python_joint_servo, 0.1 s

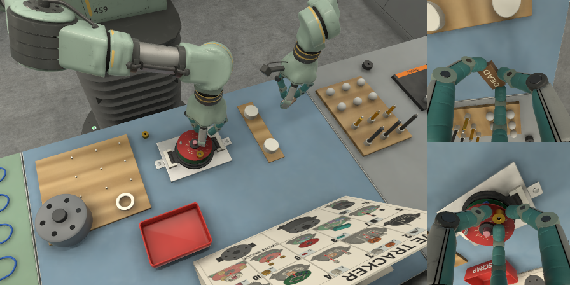R joints 107 -5 -110 80 -94 86 -155, 474 103 61, 0 0 -100, 88 47 0, 23, tips 0 -20 146, 17 10 146, -17 10 146. L joints 100 63 -95 108 -122 112 -151, 454 357 80, 0 0 -100, -94 -35 -1, 27, tips 0 7 146, 27 -12 148, -26 -11 148. Torso joints 252. Base. Camera 845 -93 721, -44 27 -86, 40 91 8
right.servo_j([1.866, -0.087, -1.922, 1.398, -1.644, 1.507, -2.697])
right.gripper.move(0.023)
right.move_thumb(0.000, -0.020, 0.146)
right.move_index(0.017, 0.010, 0.146)
right.move_middle(-0.017, 0.010, 0.146)
left.servo_j([1.740, 1.100, -1.659, 1.886, -2.129, 1.958, -2.638])
left.gripper.move(0.027)
left.move_thumb(0.000, 0.007, 0.146)
left.move_index(0.027, -0.012, 0.148)
left.move_middle(-0.026, -0.011, 0.148)
torso.move(0.252)
base.move(0.000, 0.000, 0.000)

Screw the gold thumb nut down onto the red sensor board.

right.servo_j([1.865, -0.089, -1.922, 1.395, -1.644, 1.509, -2.681])
right.gripper.move(0.015)
right.move_thumb(0.000, -0.016, 0.146)
right.move_index(0.013, 0.008, 0.146)
right.move_middle(-0.013, 0.008, 0.146)
left.gripper.move(0.011)
left.move_thumb(0.001, 0.005, 0.145)
left.move_index(0.005, -0.007, 0.141)
left.move_middle(-0.005, -0.006, 0.140)
